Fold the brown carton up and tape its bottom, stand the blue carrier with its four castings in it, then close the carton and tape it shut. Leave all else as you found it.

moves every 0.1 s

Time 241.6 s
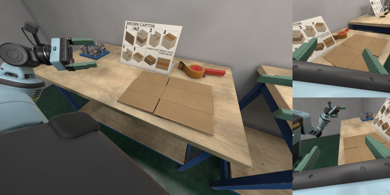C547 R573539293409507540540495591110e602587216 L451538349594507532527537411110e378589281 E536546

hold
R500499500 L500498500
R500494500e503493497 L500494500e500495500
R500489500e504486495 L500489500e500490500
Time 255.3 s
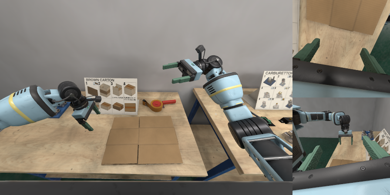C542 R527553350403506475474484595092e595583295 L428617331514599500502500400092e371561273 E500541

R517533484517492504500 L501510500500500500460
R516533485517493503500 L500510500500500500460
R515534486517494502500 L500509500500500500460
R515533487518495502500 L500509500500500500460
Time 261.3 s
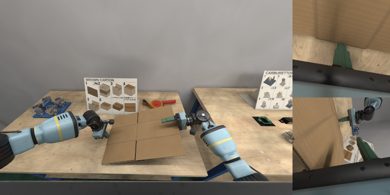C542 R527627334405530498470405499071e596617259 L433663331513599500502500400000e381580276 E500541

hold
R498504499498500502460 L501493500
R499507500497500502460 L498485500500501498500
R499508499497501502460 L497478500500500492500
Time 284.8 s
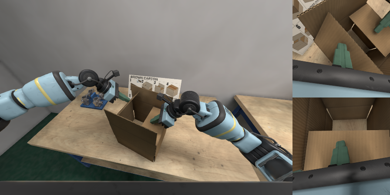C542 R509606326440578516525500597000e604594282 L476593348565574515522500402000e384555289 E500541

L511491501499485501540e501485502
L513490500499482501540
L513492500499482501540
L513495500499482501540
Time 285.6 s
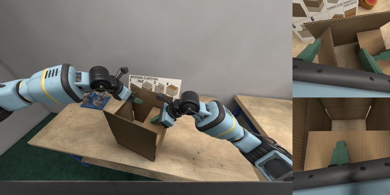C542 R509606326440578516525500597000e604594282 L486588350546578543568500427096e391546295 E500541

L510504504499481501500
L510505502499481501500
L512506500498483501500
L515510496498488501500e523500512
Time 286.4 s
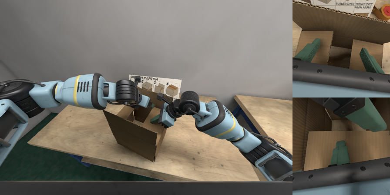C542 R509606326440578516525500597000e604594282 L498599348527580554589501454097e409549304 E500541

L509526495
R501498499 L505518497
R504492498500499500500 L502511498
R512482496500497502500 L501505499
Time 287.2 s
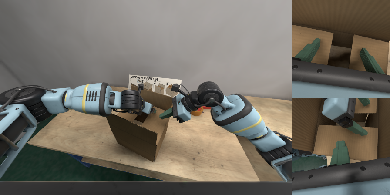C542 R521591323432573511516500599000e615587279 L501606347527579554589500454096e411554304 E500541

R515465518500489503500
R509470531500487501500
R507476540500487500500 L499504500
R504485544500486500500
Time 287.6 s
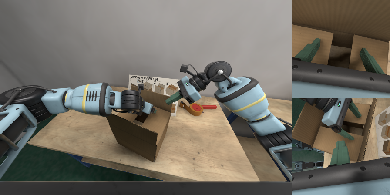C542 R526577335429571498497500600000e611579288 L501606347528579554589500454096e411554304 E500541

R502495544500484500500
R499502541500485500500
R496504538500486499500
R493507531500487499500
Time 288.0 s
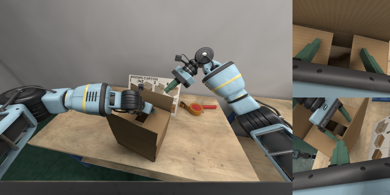C542 R526576352431570481474501596000e595570300 L501606347528579554589500454096e411554304 E500541

R489512522501489499500
R487518509501492499500
R486521495
R486520483
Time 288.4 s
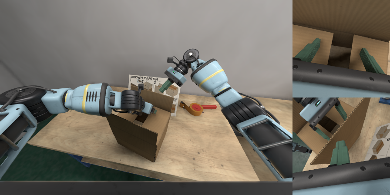C542 R521582356435571473462500592000e586568303 L501606347528579554589500454096e411554304 E500541

R486514474500500500500
R487512472e509524489
R488516473
R490520477
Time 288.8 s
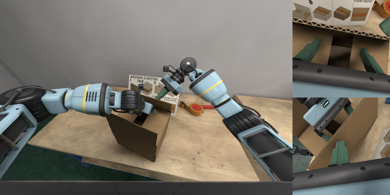C542 R515588345434571473462500592000e590578299 L501606346528579554589500454096e411554304 E500541

R492521482
R495518488
R498512494
R500507499
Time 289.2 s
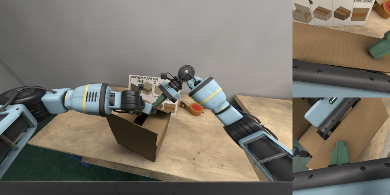C542 R513593340434570473462499592000e592582296 L501606346528579554589500454096e411555304 E500541

hold
hold
R500507497 L497496496499501501460
R500507495500499499500 L495488490499501501460
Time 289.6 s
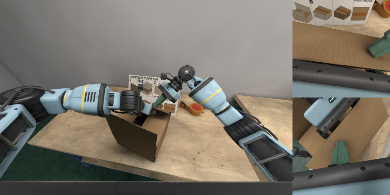C542 R512593339434570473462500592000e592583296 L500605345528580554589500454087e410554304 E500541

R500510495500499498500 L491475483499501500460e488483496
R499512494501499497500 L489466476499501500460e485477494
R498516493501500496500 L485460473500503501460e480475491
R497521491501500495500 L483458472501507501460e476475488
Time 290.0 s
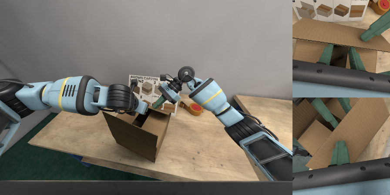C542 R512594338436572474461499592000e592583296 L494593335529581551588499452029e403547302 E500541

R496527492501500494500 L482455473502511500463e470476484
R495529492501500494500 L480457473503515499500e465478478
R498518496502500495500 L476472471502517500500
R500516497502500495500 L474482468501518500500
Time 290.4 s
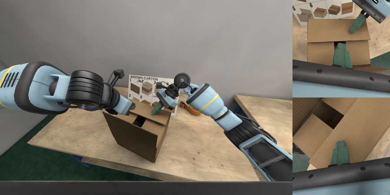C542 R511602335441577476461499592000e592586294 L485577322541579547575500434000e389539292 E500541

R500513497 L470490466500519500500
R500508498500500497500 L468494466500520500500
L471500473501519498500
L477507482503517495500
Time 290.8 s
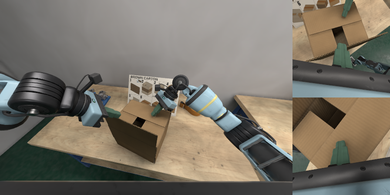C542 R511604335443579476461500592000e592586294 L473576309554577534554500416000e371541275 E500541

R501504500 L484516490504514493500
L490521497504511493500
L499519508502506496500
L507514518
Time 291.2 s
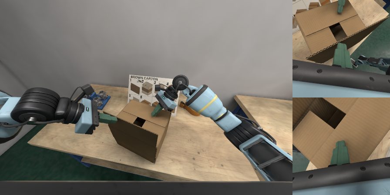C542 R511604335443579476461500592000e593586294 L470583309564571530542500409000e364548263 E500541

L512512524e512502521
L514511528500500500500e514502524
L514516529e516506525
L514523529e516510524
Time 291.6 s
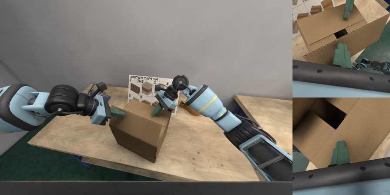C542 R511604335443579476461500592000e592586294 L476589321565570530542500409000e369550273 E500541

L512527526
L510530522
L508530516
L505526511
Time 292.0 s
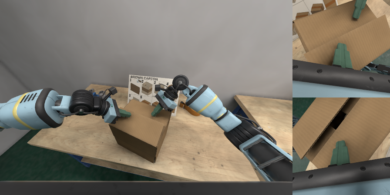C542 R511604335443579476461500592000e593586294 L480601329564571530542500409000e375555280 E500541

R500502500 L503517506
R500498501 L501505502
R504482508 L497484494
R507466516 L493467485
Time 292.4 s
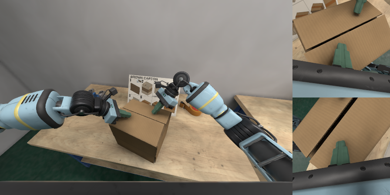C542 R512599337443579476461500592000e592584295 L479598328564570530542500409000e375556280 E500541

R509462520 L490465480e487481486
R508470518 L491471481e489483487
R505483511 L495483489
hold
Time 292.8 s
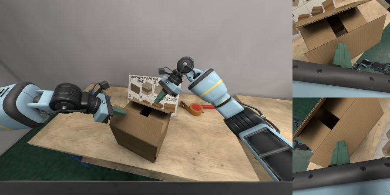C542 R515588343443579476461500592000e590576300 L476588322564571530542500409000e371550275 E500541

R500500501
L500500500
hold
hold
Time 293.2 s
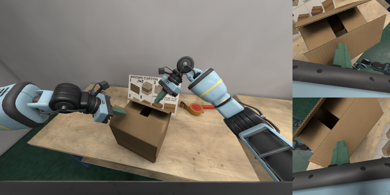C542 R515588343443579476461500592000e590575300 L476588322564571530542500409000e371550275 E500541

hold
L499501500
hold
hold
hold
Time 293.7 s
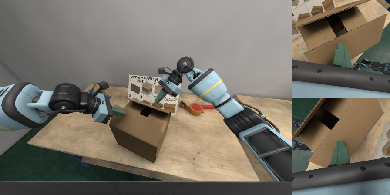C542 R515588343443579476461500592000e590575300 L476588322564571530542500409000e371550274 E500541

R498485502500500500540 L498488495500500500540
R496470503500501500540 L494477492500499500540
R497468502501504500540 L485475500499495502540
R501478502500507501540 L478482511498491504538
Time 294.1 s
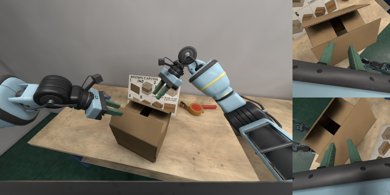C542 R514577344442579479465500594036e589570302 L471580321561572533547500412042e369547272 E500541

R505485502500512502540 L478486516499490504500
R508489501500517502540 L481489515499491503500
R511491500500519502540 L484491512498492503500
R513490500500518502538 L484492511498492503500
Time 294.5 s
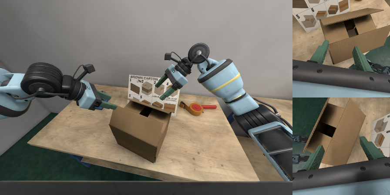C542 R517572344437577494489499599094e596571299 L463575327553576538558501419058e367544270 E500541

R517491500500518502500 L484493511499492503500
R521492500501518502500 L483494512499492502500
R524492499501518502500e524506484 L483494512498492502500
R526492499500518502500 L484495511498492502500
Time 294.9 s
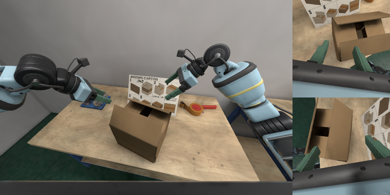C542 R527568344435575513517498598110e606572293 L456572332545578543568501426058e367542269 E500541

R529493500500518502500 L484496511498492502500
R532494499500518502500 L483497511498492502500
R535494499500519502500 L483497511498492502500e499495498
R536495499500519502500 L484498511498492502500e500494499
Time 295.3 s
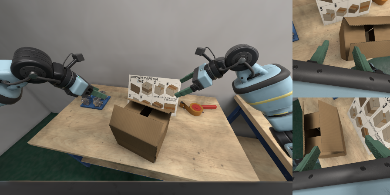C542 R542565344439573532545499589110e618572285 L448571337538581545576501435058e367541268 E500541

R539496499501518502500 L484500511498491502500
R540497499501517502500 L484501511498491502500
R540498499500517502500 L482502512498491501500
R536498499500515501500 L480503513498490501500
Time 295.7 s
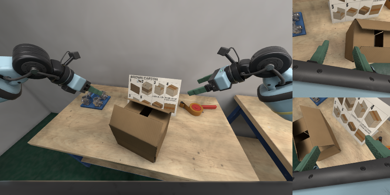C542 R559564343448571547567500574110e629571272 L440571342530583547584500446058e367540268 E500541

R521498499500509500500 L474507516496487502500
R507500500 L472510519496485502500
L481507513497490501500
L493502505
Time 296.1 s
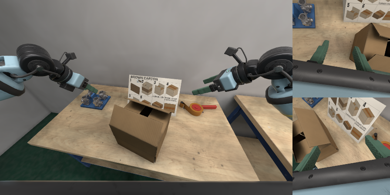C542 R563564343450571550571500571110e633570268 L431574348521586547592500461058e367540268 E500541

hold
hold
hold
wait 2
L501500500
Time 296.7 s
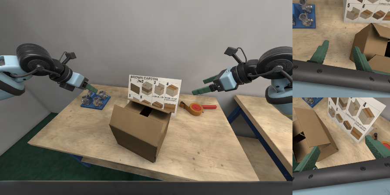C542 R563564343450571550570500571110e632570269 L431574348520586547592500461058e367540269 E500541

hold
hold
hold
B500499498
B501497492
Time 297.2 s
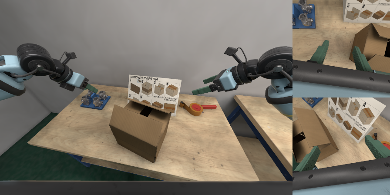C542 R563564343450571550570500571110e632570269 L432574348520586547592500460058e367540269 E500541

B503494484
B504490475
B505487466
B507484459
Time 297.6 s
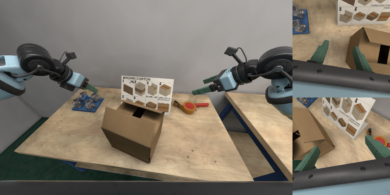C542 R563564343450571550571500571110e633570268 L432574348521586547592500460058e367540269 E500541

R501500500 L501500500 B508481452
B508478445
B509476438
B509474433
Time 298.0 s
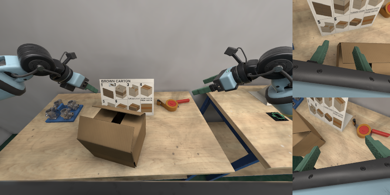C542 R563564343450571550571500571110e633570268 L432574348521586547592500460058e367540269 E500541

B510473429
B511471425
B511470422
B511469420
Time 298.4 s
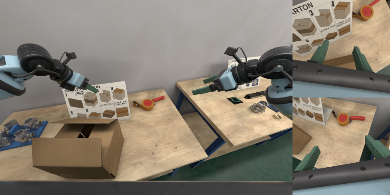C542 R563564343450571550571500571110e633570268 L432574348521586547592500460058e368540269 E500541

B511469419
B511468419
B511469419
B511470421
